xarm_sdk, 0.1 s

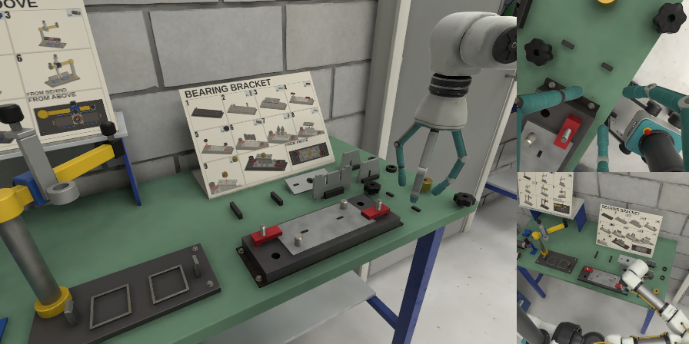R 455 -282 896, 5 2 -100, -100 5 -5, 58, tips 0 -36 200, 30 18 199, -31 18 199. Base. Camera 142 244 1225, 80 -39 -46, -47 -88 -6
arm.set_servo_cartesian([455.1, -282.0, 895.8, -177.3, 1.5, -92.6])
arm.set_gripper_position(284)
arm.move_thumb(0.0, -35.8, 199.8)
arm.move_index(30.4, 18.1, 199.2)
arm.move_middle(-31.0, 18.0, 199.5)
base.move(0.0, 0.0, 0.0)

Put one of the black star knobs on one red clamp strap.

arm.set_servo_cartesian([440.2, -355.7, 891.4, -178.6, 0.8, -92.7])
arm.set_gripper_position(285)
arm.move_index(30.6, 18.1, 199.2)
arm.move_middle(-31.3, 17.7, 199.3)
base.move(-0.2, 0.0, 0.0)
